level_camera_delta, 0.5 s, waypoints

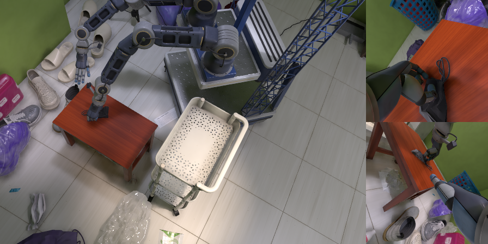R -307 1469 927, 1 99 -11, -8 -10 -99, 27, tips 47 87 62, 22 122 80, 4 131 84, -14 119 85. L -229 1486 677, 5 99 9, 45 -11 89, 9, tips 14 -24 90, 14 -55 92, 6 -36 62, -8 -34 56. Camera 1842, 14 90 41, 99 -16 0

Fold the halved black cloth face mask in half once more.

R500500500500500500499i500500500m500500501r500502497 L498476496495486503501t501501500i501500500m500500500r500500499
